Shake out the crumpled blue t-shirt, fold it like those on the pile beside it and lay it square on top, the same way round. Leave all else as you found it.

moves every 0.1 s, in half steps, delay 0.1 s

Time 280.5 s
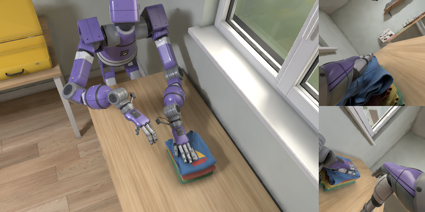C551 R493755416523589460571457445096t515488623i521601626m504606625r487606622e401751476 L536793413515589457471545584030t556396575i527357597m505346602r483359602e531767529

L500510500
L500512500
L500512500
L500512500
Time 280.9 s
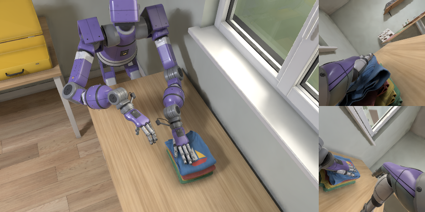C551 R493755416523589460571457445096t515488623i521601626m504606625r487606622e401751476 L536795413515589457471545584030t556396575i527357597m505346602r483358602e530768529

L500512500r499496495
L500514500r499496494
L498514500r499496494
L500516500r500499497
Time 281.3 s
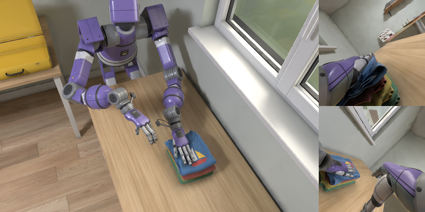C551 R493754416523589460571457445096t515488623i521601626m504606625r487606622e401751476 L536797413515589457471546584030t556396574i527356597m505346601r482356599e530768529

L500518500r500499497
L500500500500500500500m500501501r500499496
Lm500502502
Lr500498494
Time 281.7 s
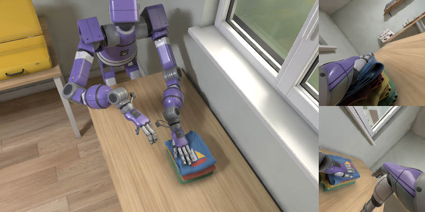C551 R493754416523589460571457445096t515488623i521601626m504606625r487606622e401751476 L536798413515588456471547583031t556396574i526356596m505346601r482354597e529769530

Lr500499499
Li501501502r500499500
Lt499500500m499502502
Li501502502r500502504
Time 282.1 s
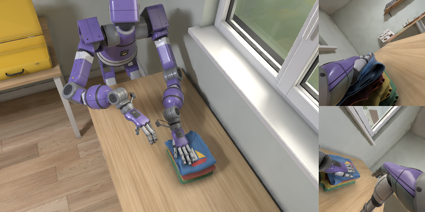C551 R493755416523589460571457445096t515488623i521601626m504606625r487606622e401751476 L536798413515589456471546584030t556396574i526356596m505346601r482353594e529769530

hold
hold
hold
hold
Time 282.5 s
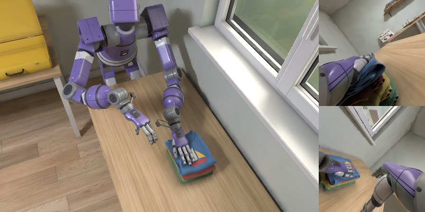C551 R493755416523589460571457445096t515488623i521601626m504606625r487606622e401751476 L536798413515589456471546584029t555396574i527357597m504347602r482355597e529769530

Lm500501501
Lt501500500
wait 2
Lr501501500
Lt499500501
Lt500500501i500501501
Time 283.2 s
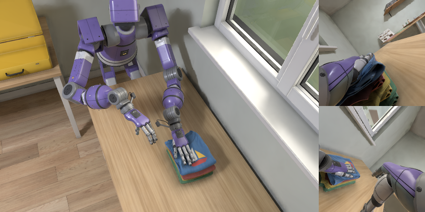C551 R493755416523589460571457445096t515488623i521601626m504606625r487606622e401751476 L536798413515589456471546584029t556396574i527357597m504347602r482355597e529769530

hold
Lt501501500
Lt500500501m500500502r500501501
hold
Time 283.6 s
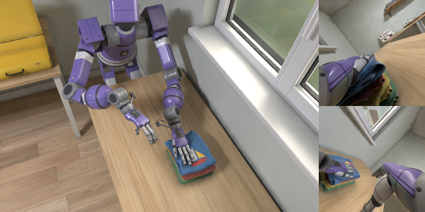C551 R493755416523589460571457445096t515488623i521601626m504606625r487606622e401751476 L536798413515589456471546584030t556396575i527357597m504347602r483355597e529769530

Lt499500500r500500501
Lr500500501
hold
Lm501501501
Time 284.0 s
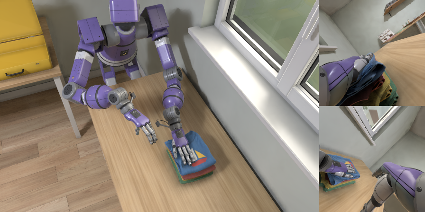C551 R493755416523589460571457445096t515488623i521601626m504606625r487606622e401751476 L536798413515589456471546584030t555396575i527357597m504346602r483355597e529769530

Lt500499500
hold
Lr499501501
hold
Lm500501501
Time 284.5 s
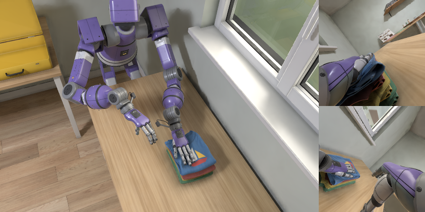C551 R493755416523589460571457445096t515488623i521601626m504606625r487606622e401751476 L536798413515589456471546584029t555396574i527357597m505347602r482355598e529769530

hold
hold
Lr501500500
Lm500501501
Li501500501
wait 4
Lm499501502
Li500501500r499500500
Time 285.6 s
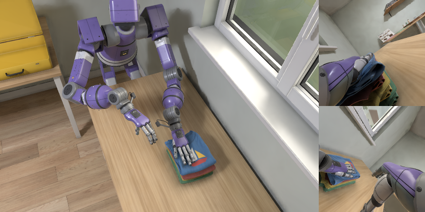C551 R493755416523589460571457445096t515488623i521601626m504606625r487606622e401751476 L536798413515589456471546584030t555396574i527356597m505347602r483355598e529769530

Li500501500
Li500501499
Li500501499m500501501
Li500501499m500501500
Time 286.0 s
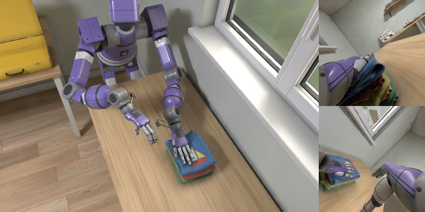C551 R493754416523589460571457445096t515488623i521601626m504606625r487606622e401751476 L536797413515588456471547584029t555396574i527358599m504347603r482355597e529769530

Li501501498m500501499r501500500
Lt500501500i501499496m500501500
Li501497492m501500498
Li501497494m501499498
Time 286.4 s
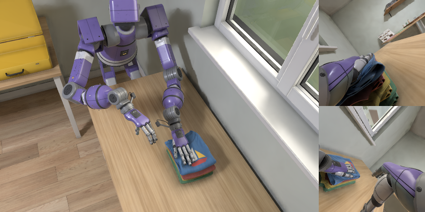C551 R493755416523589460571457445096t515488623i521601626m504606625r487606622e401751476 L536798413515588456471547584029t555396574i527358597m504347602r482355597e529769530

Lt501500500
L500502500t500499500i500500502m500501501
Li499502504r500501501
Lt500500501i499502505
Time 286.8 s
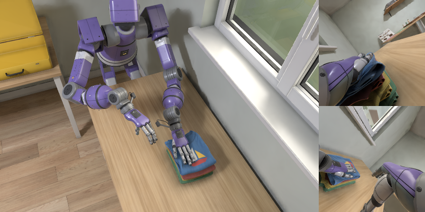C551 R493755416523589460571457445096t515488623i521601626m504606625r487606622e401751476 L536798413515589456471546584031t556396574i527354591m505346600r483355597e529769530

Li500502504m500502503
Li500502504
L500500500502500500500t499500500
L500492502t501500500m500501502
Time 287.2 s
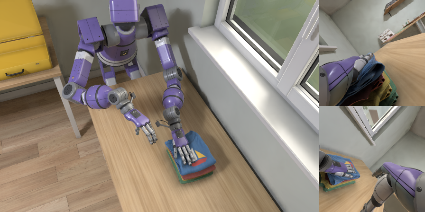C551 R493754416523589460571457445096t515488623i521601626m504606625r487606622e401751476 L536798413515589456471546584030t556396575i527356596m504347601r482355597e529769530

L500482502502500502500t500501500
L500472500502500502500t500499500
L502464500
L502460500i500499499m500500499
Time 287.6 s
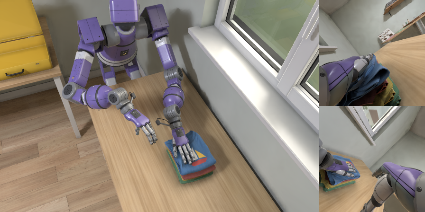C551 R493755416523589460571457445096t515488623i521601626m504606625r487606622e401751476 L536794414514589457471545584030t556397575i527357598m504347603r483356598e530768529

L502456502502500500500m500499499
L503450504
L503448506502500502500
L501448508504502501500
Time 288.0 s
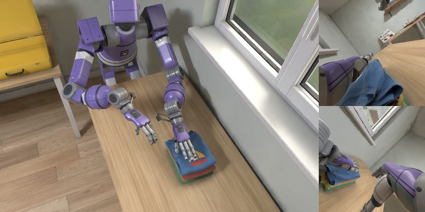C551 R493755416523589460571457445096t515488623i521601626m504606625r487606622e401751476 L536785414515590458471544585030t556396574i527356597m504346602r483356598e532765529

L501446510504502501500
L502444514
L502440516502502502500e520478497
L502444518504502501500e522476495
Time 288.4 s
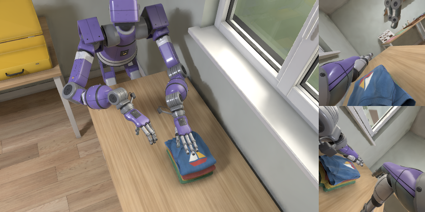C551 R493755416523589460571457445096t515488623i521601626m504606625r487606622e401751476 L536773416513591460471542586030t556396574i527356597m504346602r483356598e535762528

L500442518504502501500
L501446520506502501500
L501446522
L501450524506500499500
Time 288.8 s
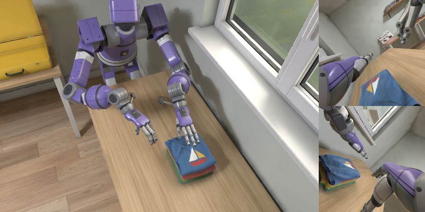C551 R493755416523589460571457445096t515488623i521601626m504606625r487606622e401751476 L537760421512592463472539588030t556396574i527356597m504346602r483356598e539757527

L501452524506500499500
L501456522504502501500e520472499
L501462522504502501500e522472501
L501464520504500499500
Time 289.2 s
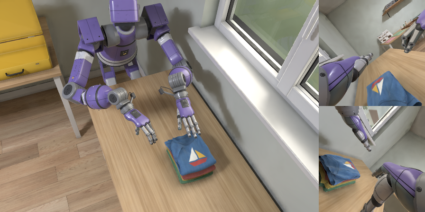C551 R493754416523589460571457445096t515488623i521601626m504606625r487606622e401751476 L537750426512593466473536589030t556396574i527356597m504346602r483356598e542752527

L501470520504500499500
L500472518504502501500
L502478516
L501486508502500500500
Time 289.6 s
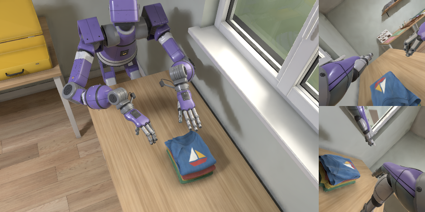C551 R493755416523589460571457445096t515488623i521601626m504606625r487606622e401751476 L537743431511594468473534590030t556396574i527356597m504346602r483356598e545749527

hold
L498500500
hold
hold
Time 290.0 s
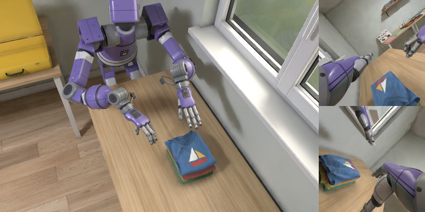C551 R493755416523589460571457445096t515488623i521601626m504606625r487606622e401751476 L537741432511594469473533591030t556396574i527356597m504346602r483356598e545748526

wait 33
Lt506504501i499503503m500501501
Lt521524515i498512512m500509508r500503503
Lt519554533i496521518m500525517r502512511
Lt492580545i496528520m500533519r504524518
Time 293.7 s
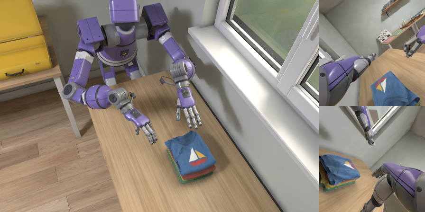C551 R493755416523589460571457445096t515488623i521601626m504606625r487606622e401751476 L537741432511594469473533591036t570409582i525364605m504353608r483358600e545748526

Lt447589535i496526516m499532514r504529518
Lt444563517m499520507r503520511
Lt464533502m500513502r501514506
Lt489514497m500506500
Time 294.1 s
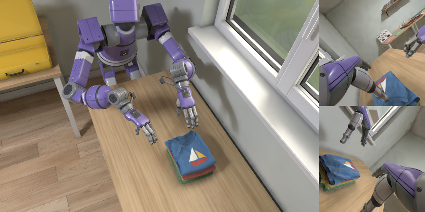C551 R493755416523589460571457445096t515488623i521601626m504606625r487606622e401751476 L537741432511594469473533591096t525503626i521393624m504389626r487387620e545748526

Lt493506498
hold
B495500500
B484498500
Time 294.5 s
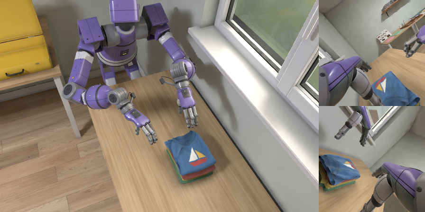C551 R493755416523589460571457445096t515488623i521601626m504606625r487606622e401751476 L537741432511594469473533591096t516512623i521394624m504394625r487393622e545748526

B469497500
L495494507 B455496500
B447495500
B444495500
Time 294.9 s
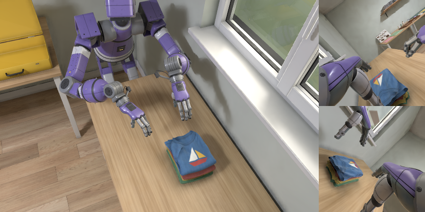C551 R485755429523589460571457445096t515488623i521601626m504606625r487606622e395751487 L530741445511595469473533591096t515512623i521394624m504394625r487393622e539748537

B447495500
B455495500
B466496500
B481498500
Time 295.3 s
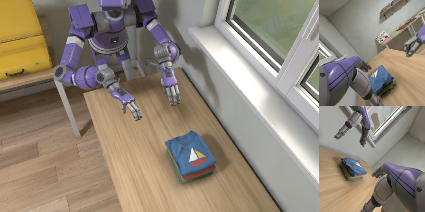C551 R474754448523589460571457445096t515488623i521601626m504606625r487606622e383751507 L518741465512594469473533591096t515512623i521394624m504394625r487393622e528748557

hold
hold
hold
hold
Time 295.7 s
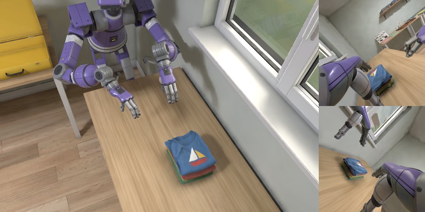C551 R473755450523589460571457445096t515488623i521601626m504606625r487606622e381751511 L517742466511594469473533591096t515512623i521394624m504394625r487393622e525748561

hold
hold
hold
hold
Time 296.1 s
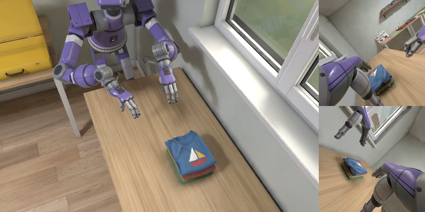C551 R473755450523589460571457445096t515488623i521601626m504606625r487606622e381751511 L517741466511594469473533591096t515512623i521394624m504394625r487393622e525748561

hold
hold
hold
hold
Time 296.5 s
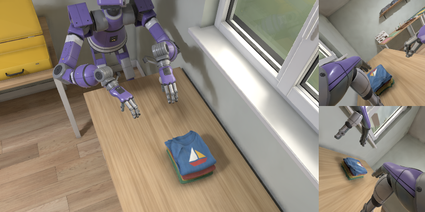C551 R473755450523589460571457445096t515488623i521601626m504606625r487606622e381751511 L517741467511594469473533591096t515512623i521394624m504394625r487393622e525748561

hold
hold
hold
hold
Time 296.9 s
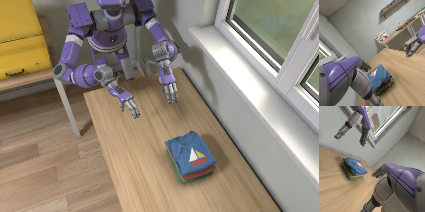C551 R473755450523589460571457445096t515488623i521601626m504606625r487606622e381751511 L517741467511594469473533591096t515512623i521394624m504394625r487393622e525748561

hold
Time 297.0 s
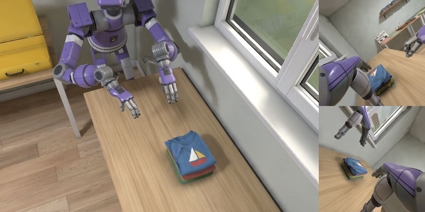C551 R473755450523589460571457445096t515488623i521601626m504606625r487606622e381751511 L517741467511594469473533591096t515512623i521394624m504394625r487393622e525748561

hold
hold
hold
hold
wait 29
done
